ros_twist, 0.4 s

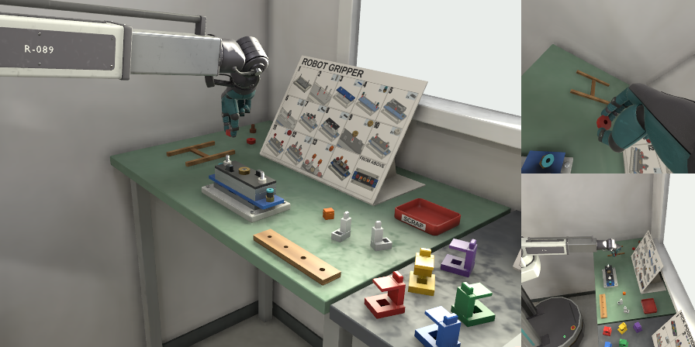R 729 -89 123, 0 3 -100, 63 78 2, 19, tips 14 29 122, 23 64 123, 6 64 123, -8 29 64, -17 31 57. Base. Camera -277 -894 529, 75 54 -38, 58 -81 0

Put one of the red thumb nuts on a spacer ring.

twist: {linear: {x: -0.078, y: -0.050, z: 0.027}, angular: {x: 0.02, y: 0.00, z: 1.08}}
gripper: {position: 0.005}
thumb: {thumb_x: 0.000, thumb_y: 0.000, thumb_z: 0.000}
index: {index_x: 0.000, index_y: 0.000, index_z: 0.000}
middle: {middle_x: 0.000, middle_y: 0.000, middle_z: 0.000}
ring: {ring_x: 0.000, ring_y: 0.000, ring_z: 0.000}
little: {little_x: 0.000, little_y: 0.000, little_z: 0.000}
cmd_vel: {linear: {x: 0.000, y: 0.000}, angular: {z: 0.000}}
